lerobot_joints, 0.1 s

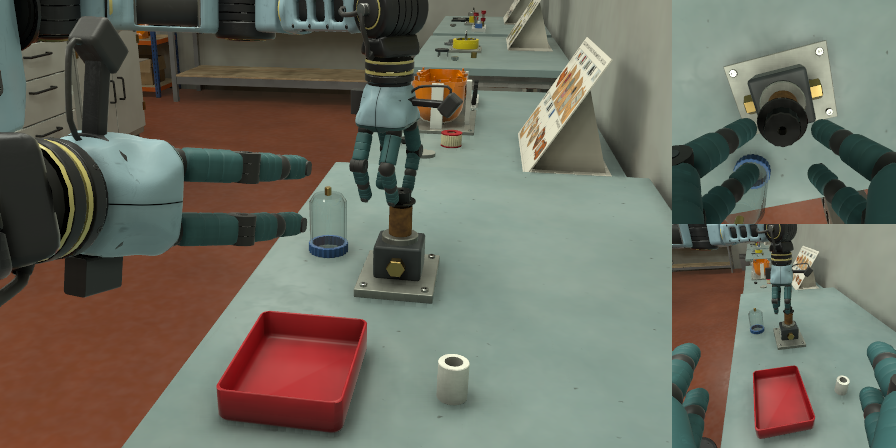R joints 57 35 -28 61 121 -92 18, 572 -168 264, -2 97 -24, 100 2 -1, 112, tips 19 -66 131, 19 66 131, -19 66 131, -19 -66 131. L joints 84 46 -81 78 -95 94 -61, 557 277 128, 0 0 -100, -6 -100 0, 37, tips 18 26 131, 19 -27 131, -19 -26 131, -19 26 131. Torso joints 722. Base. Camera 834 -560 410, -36 86 -35, 92 38 0
{"right_j1.pos": 56.9, "right_j2.pos": 35.0, "right_j3.pos": -28.2, "right_j4.pos": 61.5, "right_j5.pos": 121.0, "right_j6.pos": -91.8, "right_j7.pos": 18.1, "right_grip.pos": 100, "right_thumb_x.pos": 18.6, "right_thumb_y.pos": -65.9, "right_thumb_z.pos": 131.2, "right_index_x.pos": 18.6, "right_index_y.pos": 65.7, "right_index_z.pos": 131.2, "right_middle_x.pos": -18.6, "right_middle_y.pos": 65.7, "right_middle_z.pos": 131.2, "right_ring_x.pos": -18.6, "right_ring_y.pos": -65.7, "right_ring_z.pos": 131.2, "left_j1.pos": 83.9, "left_j2.pos": 46.0, "left_j3.pos": -80.8, "left_j4.pos": 78.4, "left_j5.pos": -95.3, "left_j6.pos": 93.6, "left_j7.pos": -61.4, "left_grip.pos": 33, "left_thumb_x.pos": 18.3, "left_thumb_y.pos": 26.4, "left_thumb_z.pos": 130.8, "left_index_x.pos": 18.6, "left_index_y.pos": -26.7, "left_index_z.pos": 131.1, "left_middle_x.pos": -18.6, "left_middle_y.pos": -26.3, "left_middle_z.pos": 131.0, "left_ring_x.pos": -18.6, "left_ring_y.pos": 26.0, "left_ring_z.pos": 130.8, "t1.pos": 721.7, "forward.pos": 0.0, "left.pos": 0.0, "turn_left.pos": 0.0}

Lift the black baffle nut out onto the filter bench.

{"right_j1.pos": 56.9, "right_j2.pos": 35.0, "right_j3.pos": -28.2, "right_j4.pos": 61.5, "right_j5.pos": 121.0, "right_j6.pos": -91.8, "right_j7.pos": 18.1, "right_grip.pos": 100, "right_thumb_x.pos": 18.6, "right_thumb_y.pos": -65.8, "right_thumb_z.pos": 131.2, "right_index_x.pos": 18.6, "right_index_y.pos": 65.7, "right_index_z.pos": 131.2, "right_middle_x.pos": -18.6, "right_middle_y.pos": 65.7, "right_middle_z.pos": 131.2, "right_ring_x.pos": -18.6, "right_ring_y.pos": -65.7, "right_ring_z.pos": 131.2, "left_j1.pos": 84.2, "left_j2.pos": 46.2, "left_j3.pos": -81.2, "left_j4.pos": 76.4, "left_j5.pos": -95.1, "left_j6.pos": 93.3, "left_j7.pos": -98.1, "left_grip.pos": 33, "left_thumb_x.pos": 18.3, "left_thumb_y.pos": 26.3, "left_thumb_z.pos": 130.8, "left_index_x.pos": 18.6, "left_index_y.pos": -26.7, "left_index_z.pos": 131.0, "left_middle_x.pos": -18.6, "left_middle_y.pos": -26.1, "left_middle_z.pos": 131.1, "left_ring_x.pos": -18.6, "left_ring_y.pos": 25.4, "left_ring_z.pos": 130.9, "t1.pos": 721.7, "forward.pos": 0.0, "left.pos": 0.0, "turn_left.pos": 0.0}
